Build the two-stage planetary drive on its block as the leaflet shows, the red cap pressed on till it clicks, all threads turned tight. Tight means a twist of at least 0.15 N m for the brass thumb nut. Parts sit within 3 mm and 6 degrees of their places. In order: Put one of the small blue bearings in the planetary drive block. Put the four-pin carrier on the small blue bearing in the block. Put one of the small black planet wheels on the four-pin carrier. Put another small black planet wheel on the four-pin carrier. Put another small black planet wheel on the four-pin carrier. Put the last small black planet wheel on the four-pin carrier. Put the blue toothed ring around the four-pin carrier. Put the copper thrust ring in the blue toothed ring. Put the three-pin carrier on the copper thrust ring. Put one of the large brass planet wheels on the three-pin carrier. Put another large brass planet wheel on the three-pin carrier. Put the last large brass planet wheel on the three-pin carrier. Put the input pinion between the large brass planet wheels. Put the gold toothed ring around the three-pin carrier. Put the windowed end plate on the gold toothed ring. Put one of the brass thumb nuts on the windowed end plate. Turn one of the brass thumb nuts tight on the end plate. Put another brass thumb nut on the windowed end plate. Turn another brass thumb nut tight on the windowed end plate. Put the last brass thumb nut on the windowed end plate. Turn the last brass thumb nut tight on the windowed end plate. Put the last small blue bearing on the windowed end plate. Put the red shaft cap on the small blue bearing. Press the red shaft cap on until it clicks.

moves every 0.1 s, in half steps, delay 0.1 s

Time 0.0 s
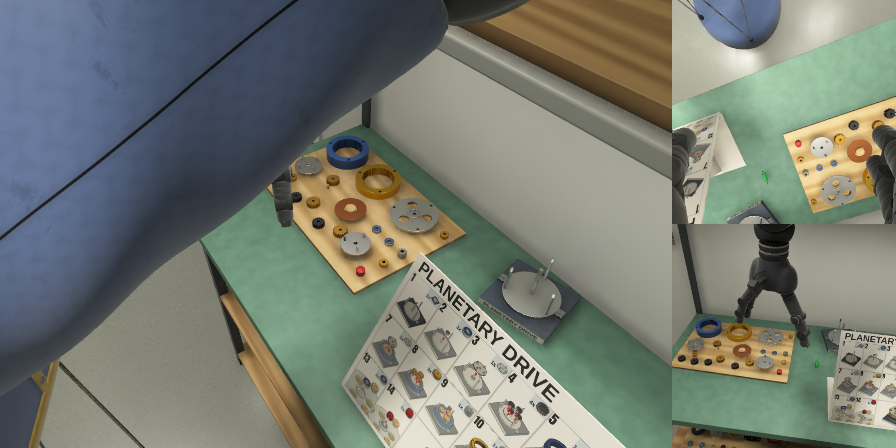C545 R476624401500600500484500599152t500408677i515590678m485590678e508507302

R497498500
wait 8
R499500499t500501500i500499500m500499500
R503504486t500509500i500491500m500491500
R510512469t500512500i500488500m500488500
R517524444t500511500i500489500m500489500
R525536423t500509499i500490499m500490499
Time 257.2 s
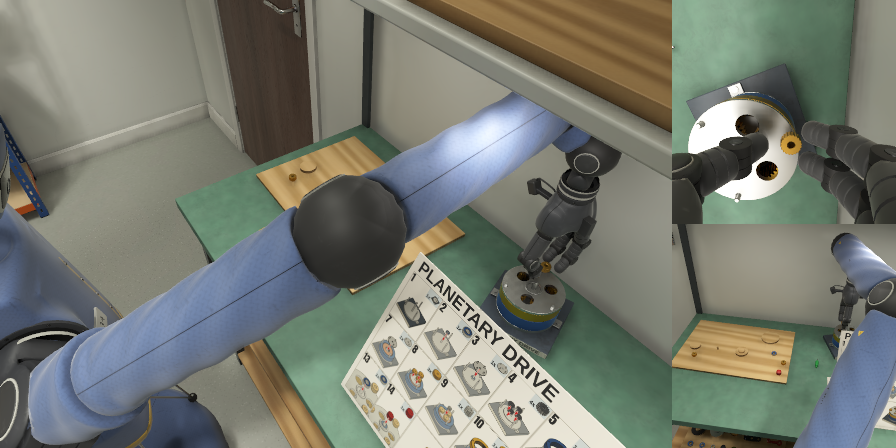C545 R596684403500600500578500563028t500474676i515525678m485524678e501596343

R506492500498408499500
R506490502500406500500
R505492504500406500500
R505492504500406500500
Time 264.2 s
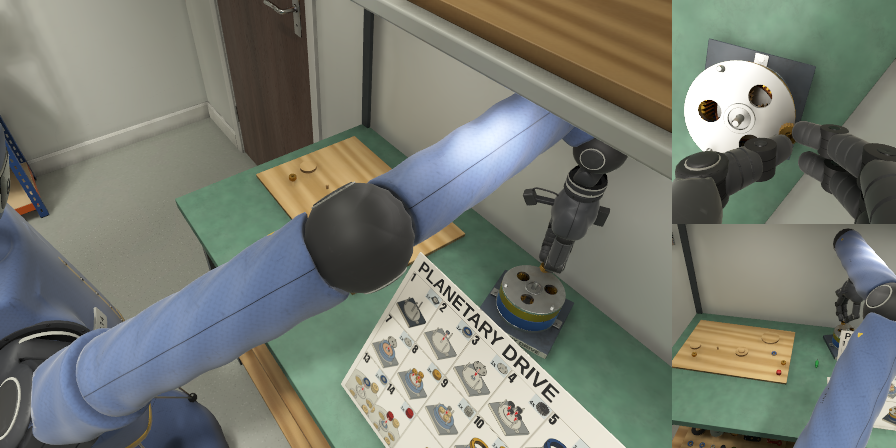C545 R598682403500600500560500580002t500496674i515516675m485524678e503599343

R492502500500600500500e506508494
R491502502501600498500e506508494
R493502502502598499500e506506495
R493502504502598499500e507506498
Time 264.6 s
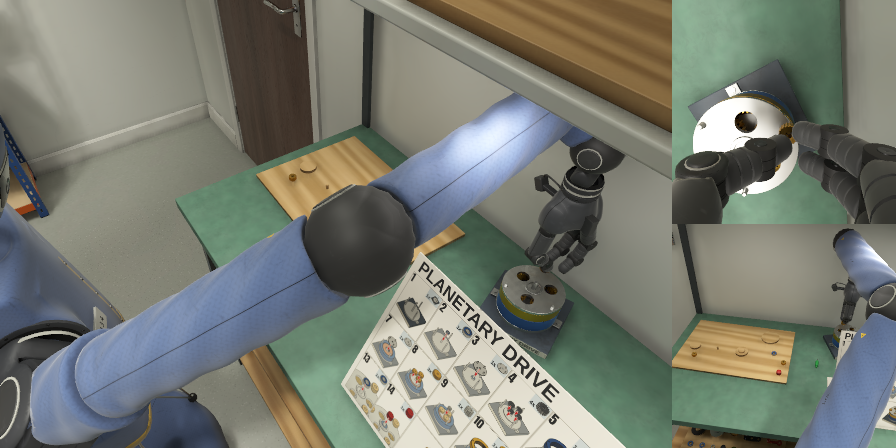C545 R596682403500600500598500522002t500496674i515516675m485524678e503599342

R493502504500600500500e506508500
R494502505500588500500e506510500
R497502503501552498500
hold
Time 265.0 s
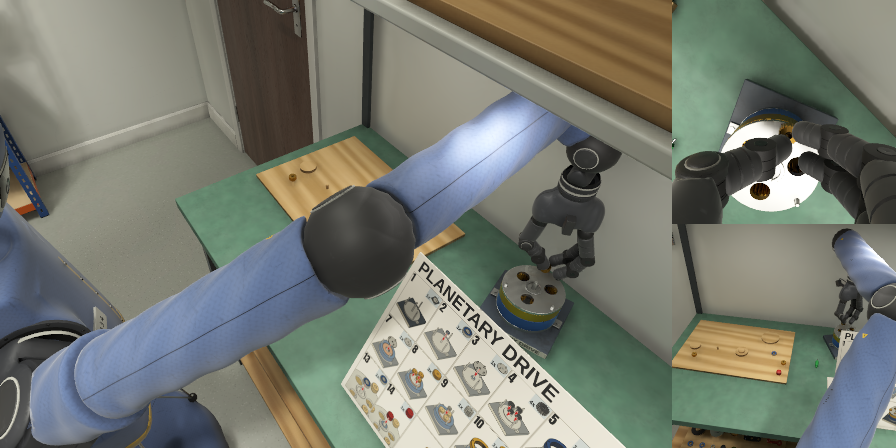C545 R595682403500600500591500459002t500496674i515516675m485524678e503599341

hold
R500502500500500500500t500506497i500491496
Rt500503499i500496498
Rt500499500i500501500
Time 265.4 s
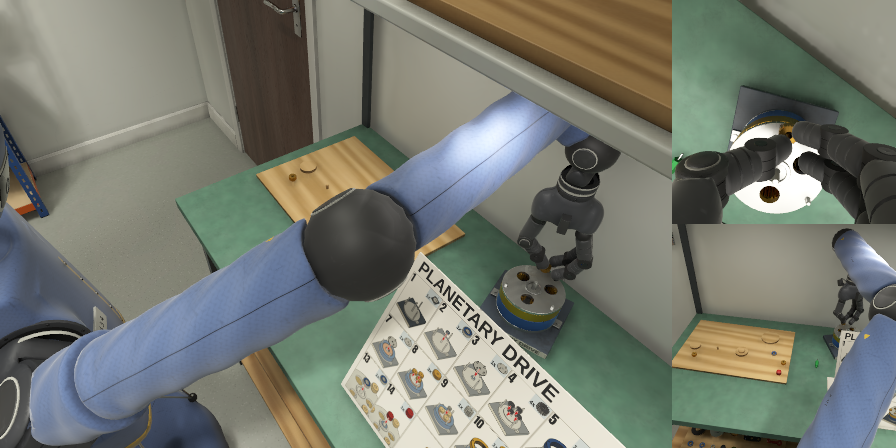C545 R595682403500600500590500456002t500496674i515516675m485524678e504599341

Rt500498500i500502500m500502500
Rt500496500i500504500m500504500
R498502499500494500500t500495500i500505500m500505500
R501500498500462500500t500483502i500509501m500507500
R501500498500426500500t500477503i500507502m500504500e489488515
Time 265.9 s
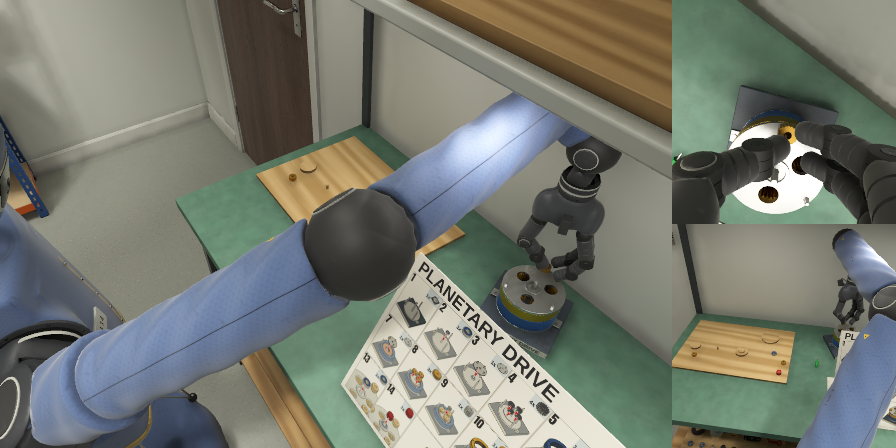C545 R596682403499600500592501461008t500494673i515520675m485528678e503599341

R501498498498406499500t500475503i500504502m500500501
R501494498499402498500t500489501i500499502m500496500
R502494499501402498500t500499500i500498501m500494500
R505498497500404500500t500504501m500494500
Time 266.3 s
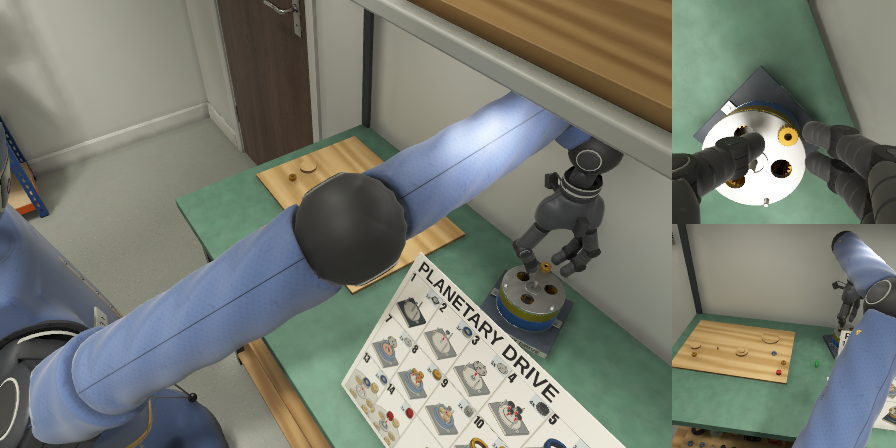C545 R596682403500600500597500526035t500470676i515525678m485529678e501595343

R506498500500404500500t500504500m500496500
R503498505500404500500
R501496504498402499500
R501496504498402499500i500501500
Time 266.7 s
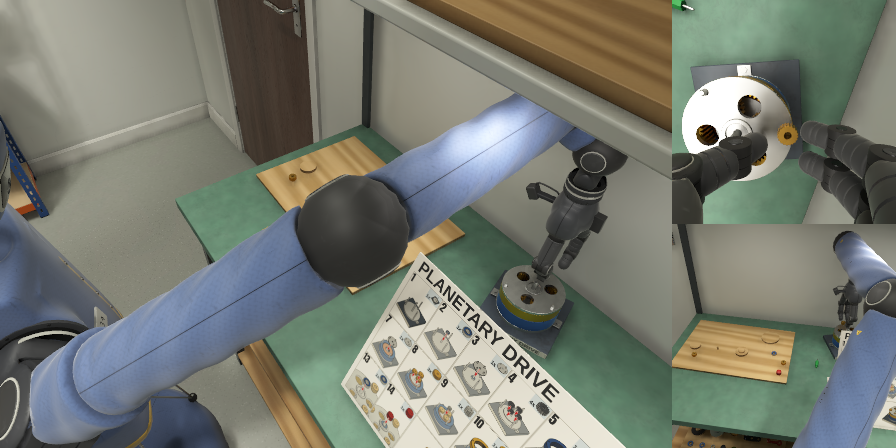C545 R598683403500600500557500582028t500474676i515524678m485525678e502597344

R500496506500404500500
R500496506500404500500
R500496506498402499500
R498498506498402499500
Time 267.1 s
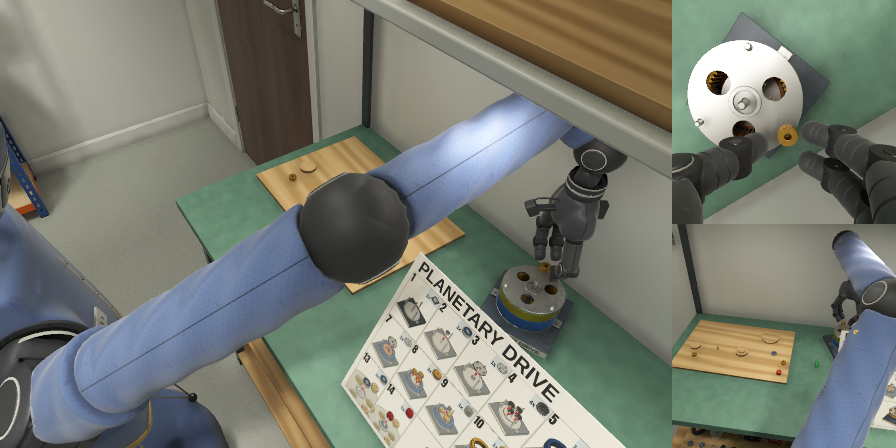C545 R599683404500600500490500599028t500474676i515525678m485524678e502597346

R496498507500402500500
R496498505500402500500
R496496505500400500500
R494496506498398499500
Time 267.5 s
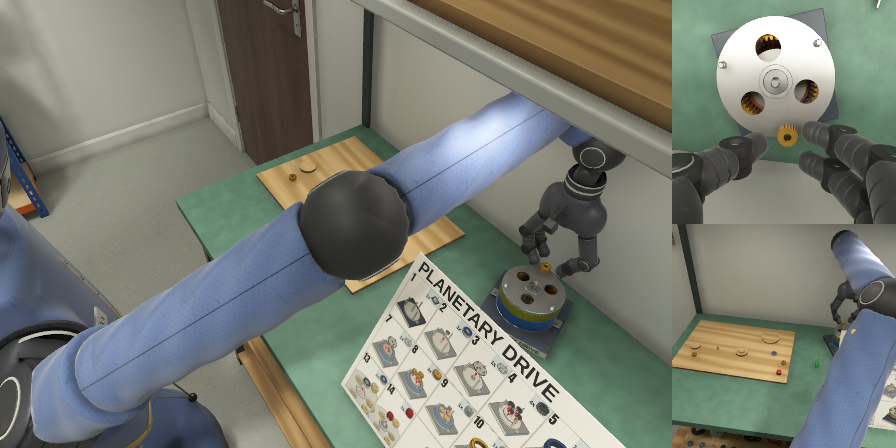C545 R599683405500600500427500568028t500474676i515525678m485524678e502597347

R492496506498398499500
R490496505500400500500
R491498503500400500500
R491498502500398500500
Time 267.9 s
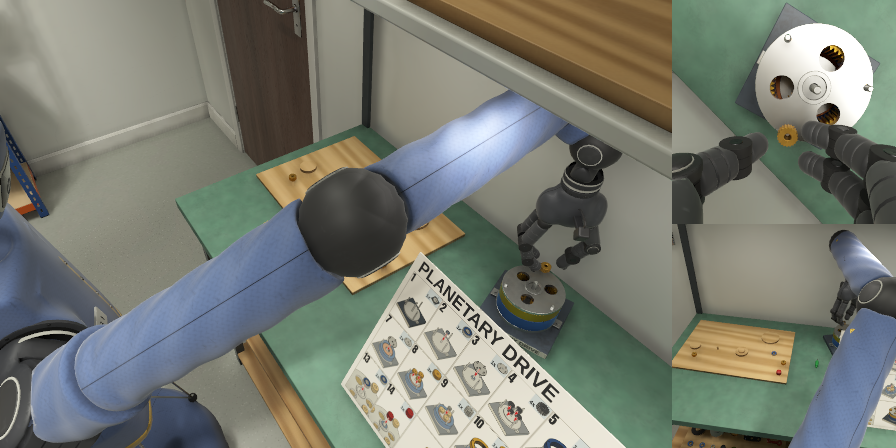C545 R598683406500600500400500501028t500474676i515525678m485524678e501597347

R491496502500398500500
R490496499500400500500
R490496499498400499500
R490496497498398499500
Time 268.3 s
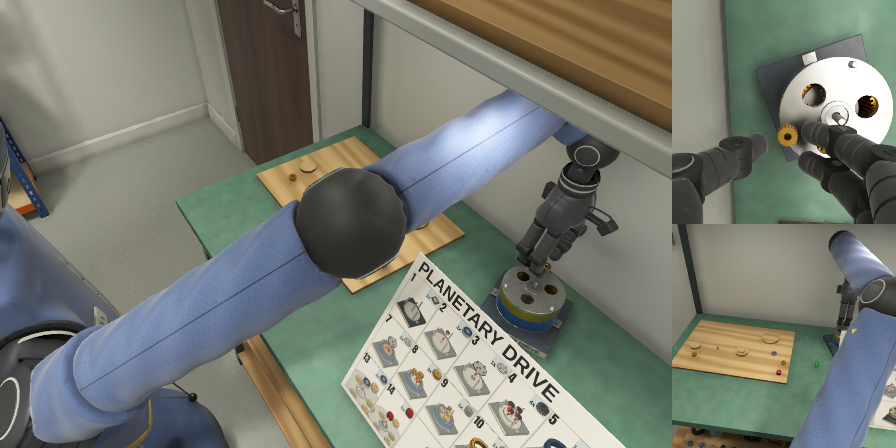C545 R596683406500600500425500434028t500474676i515525678m485524678e501596345

R492496498500398500500
R493498496500400500500
R494498494500400500500
R495496494500402500500
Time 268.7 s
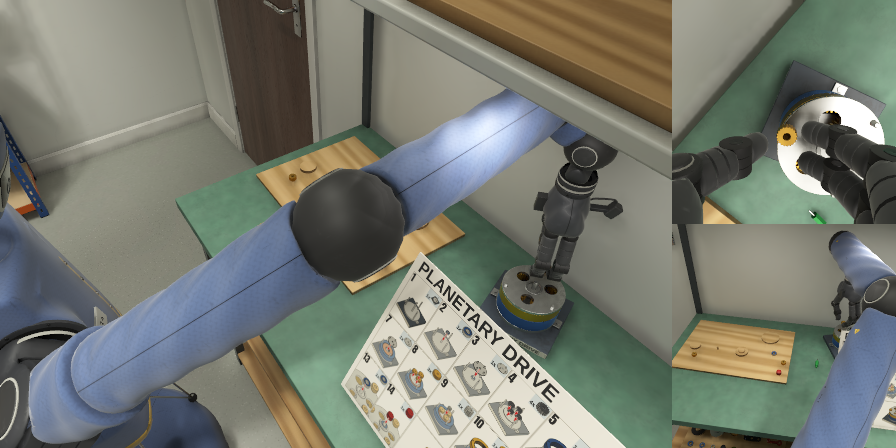C545 R595683405500600500489500401028t500474676i515525678m485524678e500595343

R495496494500402500500
R497496497498402499500
R497496495498410499500
R497496497500442500500
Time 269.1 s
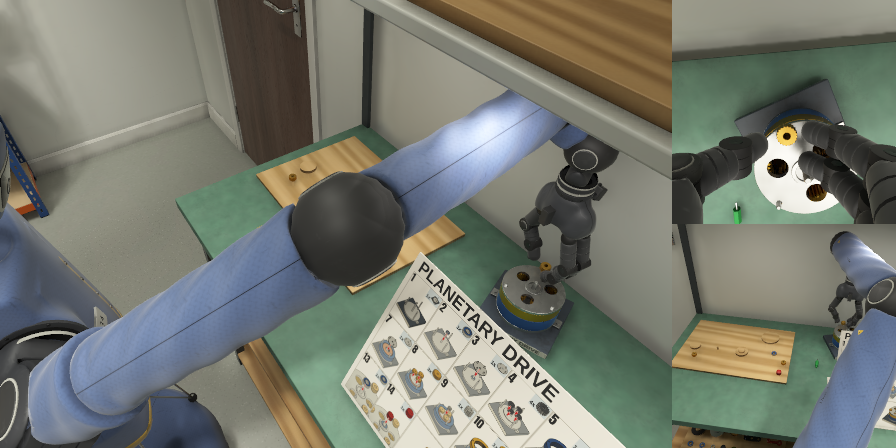C545 R595683404500600500557500418028t500474676i515525678m485524678e500594342

hold
hold
R498498501
Rt500504502i500496501
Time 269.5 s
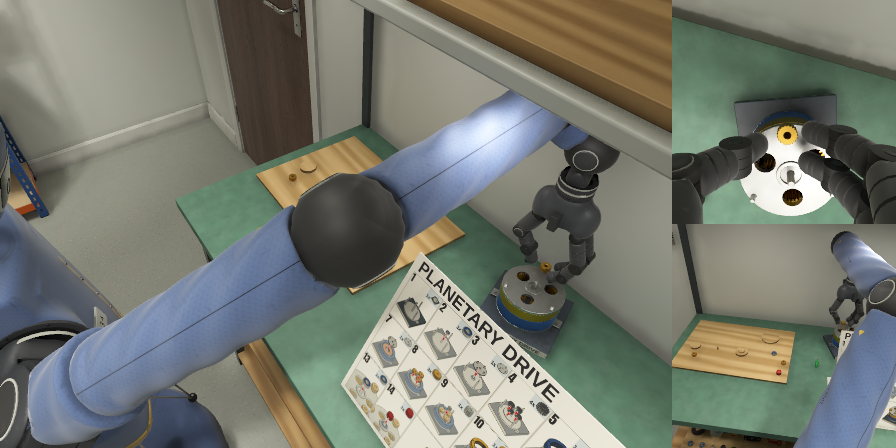C545 R595683404500600500570500429028t500474676i515525678m485524678e500594342

Rt500509498i500491497
Rt500510498i500491497
Rt500512496i500491497
Rt500510497i500491497
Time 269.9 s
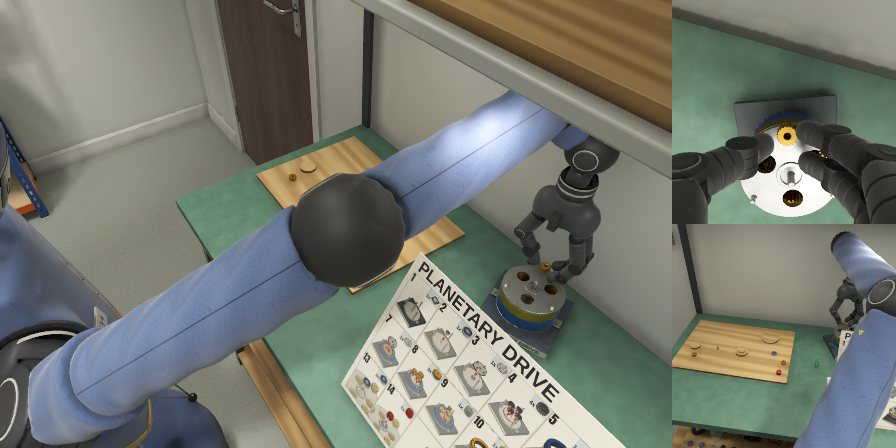C545 R595683404500600500570500428016t500483675i515517676m485524678e500594342

Rt500509498i500492497
Rt500508498i500492497
Rt500508498
Rt500507499
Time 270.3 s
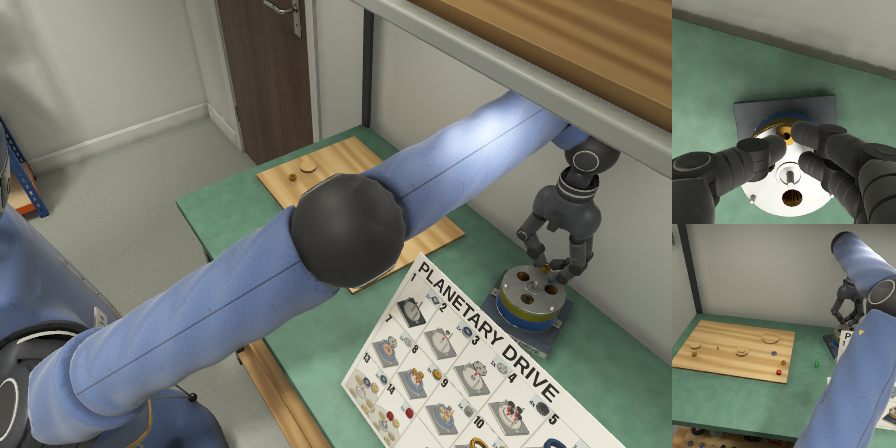C545 R595683404500600500570500428005t500492673i515515675m485524678e500594342

Rt500507499
Rt500507498
Rt500509496
Rt500511495
R498498499498506499500e512518508
R499500504500542500500e519526506
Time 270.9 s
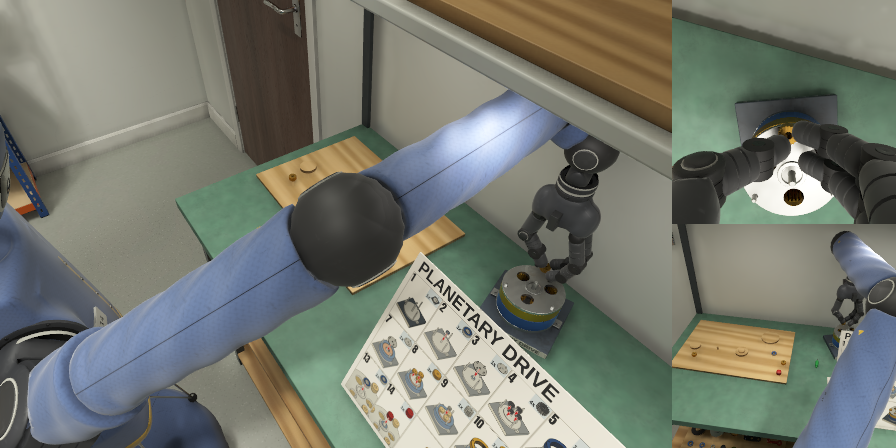C545 R595682404500600500570500428003t500495674i515517676m485524678e501595342

R499500504500582500500
R499500504500600500500
R501500504500602500500e514520508
R501500504500600500500e507512512
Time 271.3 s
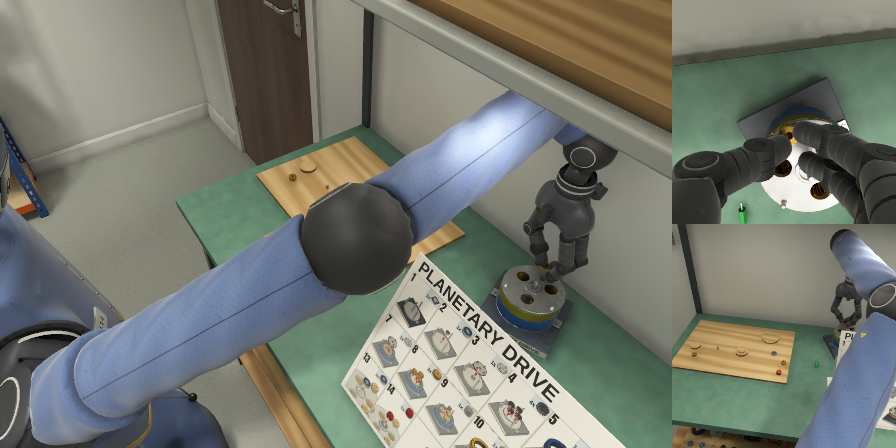C545 R595682405500600500521500402003t500495674i515517676m485524678e503599342

R501500504500602500500e506510514
R501500502500604500500e506512514
R502500501498604499500e504512514
R502500501498602499500e505512518
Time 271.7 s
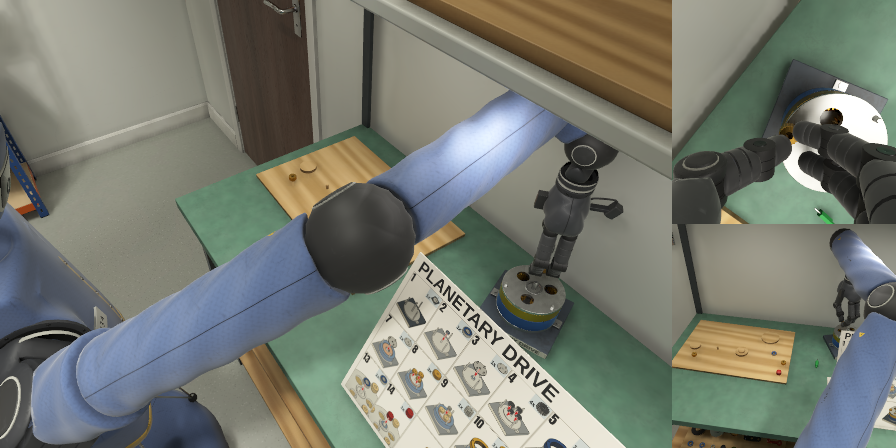C545 R596682406500600501451500413003t500495674i515517676m485524678e503599344

R502500499500602500500e506510514
R502500499500604500500e506512514
R501500496500604500500e506512514
R501500496500604500500e506512514
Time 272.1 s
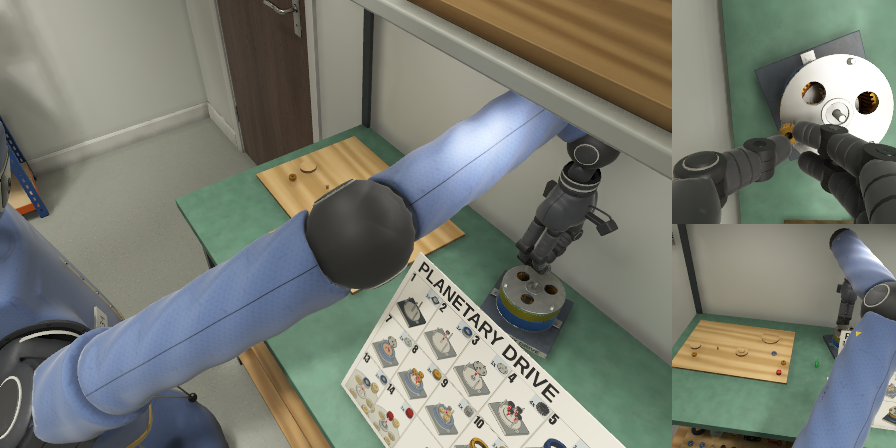C545 R597682407500600500405500469003t500495674i515517676m485524678e504600346

R501500496500604500500e507510512
R500500494500604500500e507510511
R500500494500602500500e507510511
R498500493500602500500e508510509
